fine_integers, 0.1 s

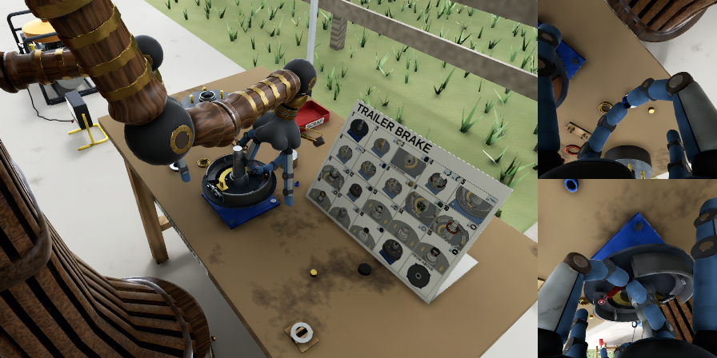R 501 -116 85, -33 9 -94, -94 -2 33, 3, tips 0 -11 162, 123 0 175, 0 11 162, -116 0 177. L 313 64 124, 1 0 -100, -100 1 -1, 8, tips 0 14 162, 116 0 177, 0 -14 162, -116 0 177. Base. Camera 22 -794 797, 45 60 -66, 81 -59 0
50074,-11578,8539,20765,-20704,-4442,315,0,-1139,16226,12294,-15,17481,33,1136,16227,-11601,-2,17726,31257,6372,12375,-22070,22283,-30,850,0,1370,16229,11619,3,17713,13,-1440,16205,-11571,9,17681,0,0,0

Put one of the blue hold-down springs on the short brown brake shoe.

50093,-11603,8534,20761,-20709,-4435,369,0,-1239,16226,12394,-15,17481,33,1236,16227,-11560,-2,17744,31264,6374,12373,-22073,22285,-34,0,0,1006,16063,11629,3,17709,28,-919,15872,-11563,9,17682,-1,-6,-4
